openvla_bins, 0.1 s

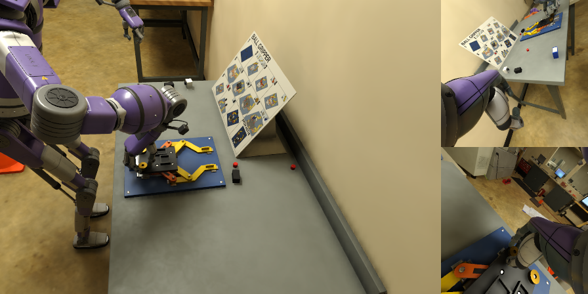R -234 57 884, -10 70 70, -84 32 -44, 21, tips 15 26 125, 24 61 126, 6 64 125, -10 40 66. L -383 -462 1293, -11 71 70, -83 -45 33, 17, tips 17 -25 107, 17 -69 108, 6 -44 74, -10 -40 66. Base. Camera 1575, 10 -71 -70

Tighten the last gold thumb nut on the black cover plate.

128 128 128 127 137 137 14 128 135 126 127 126 127 128 126 127 128 128 127 128 128 128 128 128 128 45 128 128 128 128 128 128 128 128 128 128 128 128 128 128 128
